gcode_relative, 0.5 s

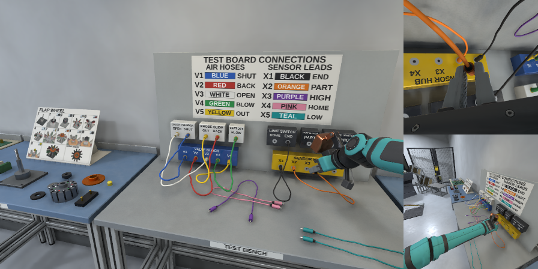R 742 166 133, 67 36 -65, -48 88 0, 12. Base. Camera -131 469 563, 94 14 -33, 14 -99 -1

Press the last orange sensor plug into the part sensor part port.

G91 G1 X33.4 Y-1.5 Z32.0 A-0.2 B0.2 C-18.9 S0.0
